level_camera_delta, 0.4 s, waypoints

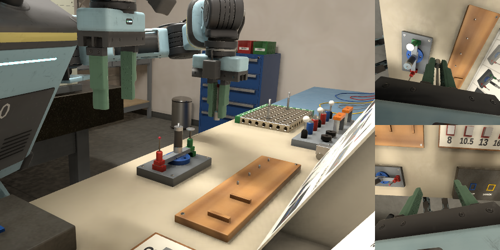R -104 98 513, 0 100 0, -31 0 -95, 70. L 71 170 747, 0 100 0, 83 0 -56, 13. Camera 310, 1 26 96, 100 -4 0

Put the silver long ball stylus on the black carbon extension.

R500500500 L452490502500499501496
